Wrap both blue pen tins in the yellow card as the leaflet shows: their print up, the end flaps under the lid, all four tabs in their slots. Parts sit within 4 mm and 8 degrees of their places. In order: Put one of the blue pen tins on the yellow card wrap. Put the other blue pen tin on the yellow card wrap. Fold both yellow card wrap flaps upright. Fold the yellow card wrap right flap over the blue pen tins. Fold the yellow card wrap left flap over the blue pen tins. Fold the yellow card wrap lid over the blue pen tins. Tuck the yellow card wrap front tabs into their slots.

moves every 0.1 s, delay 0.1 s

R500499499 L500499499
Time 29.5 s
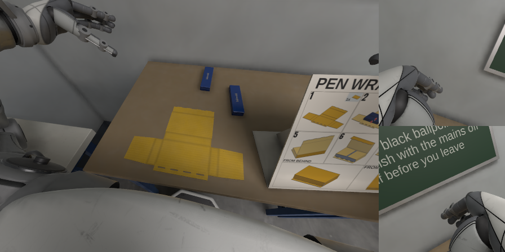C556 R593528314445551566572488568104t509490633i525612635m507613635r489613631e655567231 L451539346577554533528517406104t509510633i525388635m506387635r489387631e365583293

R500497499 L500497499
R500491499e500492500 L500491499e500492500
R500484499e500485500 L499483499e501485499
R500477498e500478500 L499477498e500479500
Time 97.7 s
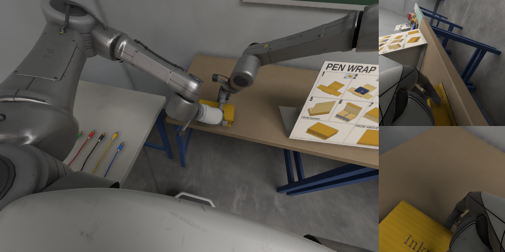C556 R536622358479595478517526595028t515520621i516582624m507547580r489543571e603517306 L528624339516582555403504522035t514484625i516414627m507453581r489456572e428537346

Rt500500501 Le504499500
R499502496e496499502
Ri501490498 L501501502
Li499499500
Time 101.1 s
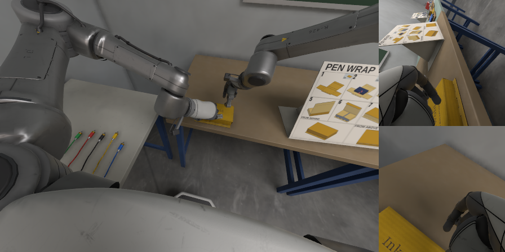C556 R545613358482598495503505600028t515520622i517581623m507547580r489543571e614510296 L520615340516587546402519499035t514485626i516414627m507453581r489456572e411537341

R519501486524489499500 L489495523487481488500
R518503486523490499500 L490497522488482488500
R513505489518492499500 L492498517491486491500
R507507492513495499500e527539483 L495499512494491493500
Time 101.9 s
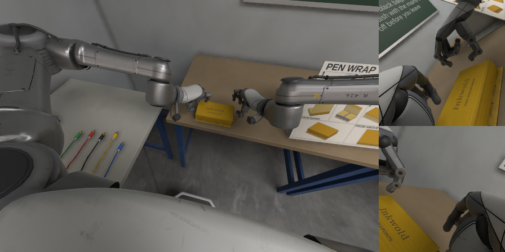C556 R554616352480590538480459589028t515520622i517581623m507547580r489543571e643548273 L513614354525593528419536454035t514485626i516414627m507453581r489456572e398546335

R503515498503500500500e507550481 L497507522490485490500
R499509500 L499509520492488492500
L502508514495492495500
R500500499 L502504505
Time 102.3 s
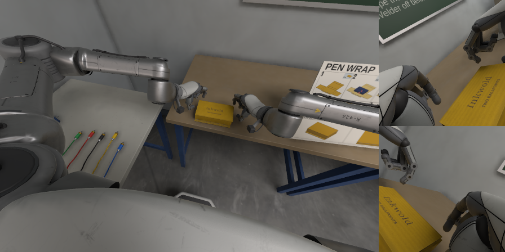C556 R556620352480589541479455587028t515520622i517581623m507547580r489543571e645560268 L513617363532592521434537435035t514485626i516414627m507453581r489456572e397553335

hold
hold
hold
hold
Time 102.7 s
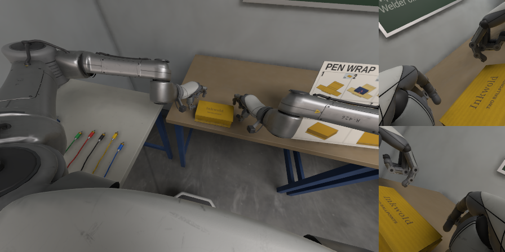C556 R556620352479589541479455587028t515520622i517581623m507547580r489543571e645560268 L514618364533592521435538434035t514485626i516414627m507453581r489456572e397554335

L500499500
R500500500 L499499500
hold
R499499499
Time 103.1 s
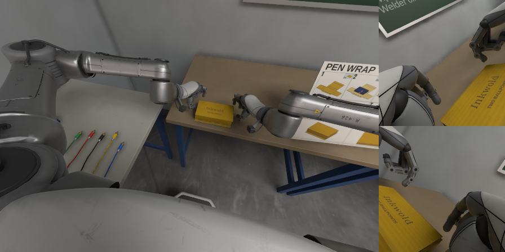C556 R556621352479589541479455587028t515520622i517581623m507547580r489543571e645560268 L513618364533592521435538434035t514485626i516414627m507453581r489456572e397554335

hold
hold
R496500501 L503499498
R492501503 L506500498
R491501503 L505500498
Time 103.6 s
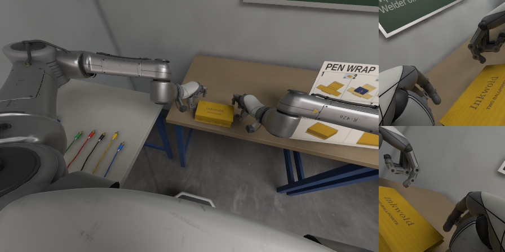C556 R554621353479589541479455587028t515520622i517581623m507547580r489543571e644561270 L515618364532592521435538434035t514485626i516414627m507453581r489456572e398554336

R492500501 L503500498
R494499500 L502499498
R494499500
hold
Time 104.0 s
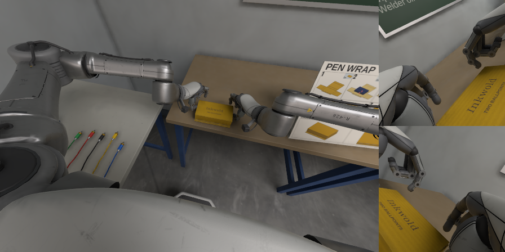C556 R551621353480589541479455587028t515520622i517581623m507547580r489543571e642563272 L516618363532592521435538434036t513486626i516414627m507453581r489456572e399555336

Lt500499499
hold
Lt500498499
R501499498t500499500i500502501e501505497 L498498499t500500502i500498502
R510492492t499495504i500505504e508503485 L487492498500501500500t499504506i500494505
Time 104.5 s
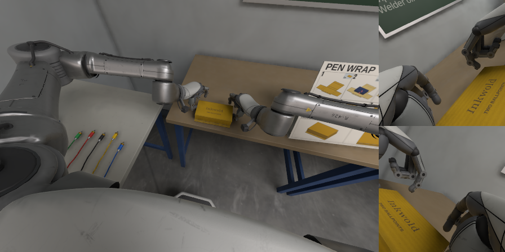C556 R551621353479589541479455587028t515520622i516582624m507547580r489543571e642563272 L515618363533592521435538434036t513485626i516414628m507453581r489456572e399554336

R520484484498499500500t498491507i500508507e515487476 L473485495499502501500t498508509i500491508
R525476474494498500500t497487509i500509509 L462480487498505503500t498509506
R526471466491497501500t498490507i500508507 L457478480496509505500t499506502i500494502
R524472465489496501500t499495504i500505504 L459478479495511505500i500497500
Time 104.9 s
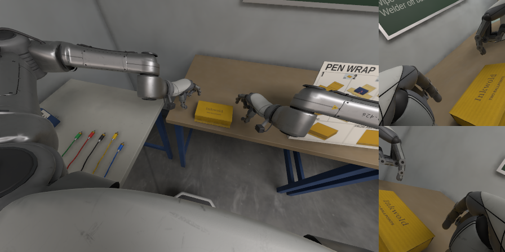C556 R561612343478591534477461589048t511506632i516594634m507547580r489543571e650551259 L500611358530594516429533438051t511495634i516404635m507453581r489456572e386540327

R520475468489496501500 L464480480495510504500t500502500
R515480475492497501500t500502500 L472484484496507503500
R510485483495498501500t500501500 L481489488497504502500
R505492491t500499500 L490495493
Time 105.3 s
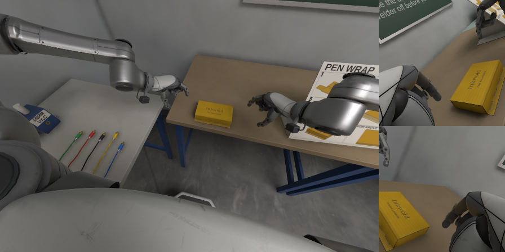C556 R568604332476594523473471592048t511507634i516596635m507547580r489543571e653535248 L488604351527596509421527445054t511497634i516402635m507453581r489456572e379523317

Rt500499500 L497499498499501501500
R500500499
hold
R500499498
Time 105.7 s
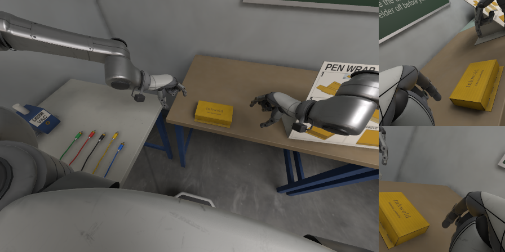C556 R568603331476595522473472592049t511506634i516596635m507547580r489543571e653534247 L487604351526596507420526445054t511497634i516402635m507453581r489456572e379522316

hold
R500499498 L500499497
R500499498 L500500497
R500500498
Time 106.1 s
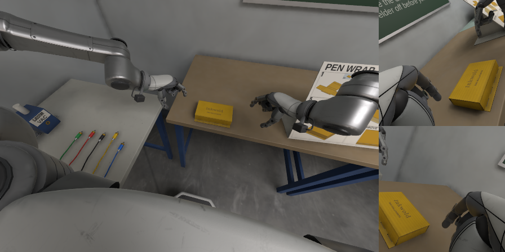C556 R569603330476595521473472592049t511506634i516596635m507547580r489543571e653534246 L487604351526596507420526446054t511497634i516402635m507453581r489456572e379522316

hold
hold
hold
hold
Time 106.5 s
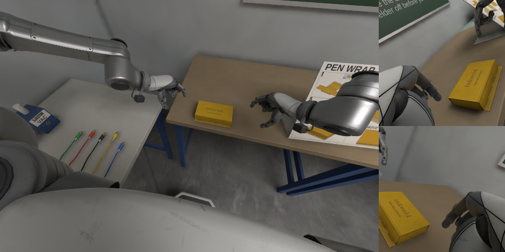C556 R569603330476595521473472592049t511506634i516596635m507547580r489543571e653534246 L487604350526596507420526446054t511497634i516402635m507453581r489456572e379522316

hold
hold
hold
hold
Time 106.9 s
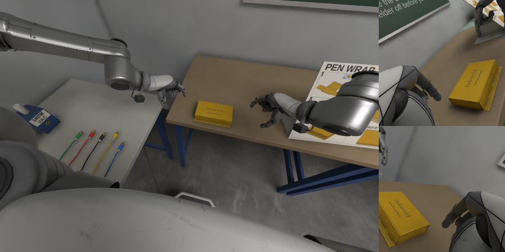C556 R569603330476595521473472592049t511506634i516596635m507547580r489543571e653534246 L487604350526596507420526446054t511497634i516402635m507453581r489456572e379522316

done
